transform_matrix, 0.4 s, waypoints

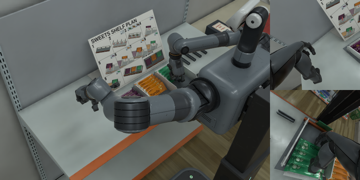R 446 -149 28, 44 -4 -90, -88 18 -44, 32, tips 17 13 110, 27 79 111, 6 44 74, -13 40 66. L 470 371 156, 1 0 -100, -100 1 -1, 32, tips 17 -13 109, 27 -79 111, 6 -43 75, -13 -40 66. Base. Camera -307 838 1194, 50 -47 -73, -66 -75 3
right matrix: -0.177 -0.881 0.439 0.446 -0.983 0.177 -0.042 -0.149 -0.041 -0.439 -0.898 0.028; gripper: 0.032; thumb: 0.017 0.013 0.110; index: 0.027 0.079 0.111; middle: 0.006 0.044 0.074; ring: -0.013 0.040 0.066
left matrix: -0.005 -1.000 0.007 0.470 -1.000 0.005 0.001 0.371 -0.001 -0.007 -1.000 0.156; gripper: 0.032; thumb: 0.017 -0.013 0.109; index: 0.027 -0.079 0.111; middle: 0.006 -0.043 0.075; ring: -0.013 -0.040 0.066
base: 0.000 0.000 0.000

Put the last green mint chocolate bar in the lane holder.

right matrix: -0.243 -0.871 0.427 0.437 -0.968 0.247 -0.048 -0.166 -0.064 -0.425 -0.903 0.086; gripper: 0.033; index: 0.027 0.080 0.111; ring: -0.013 0.041 0.066
left thumb: 0.017 -0.013 0.110; middle: 0.006 -0.043 0.074
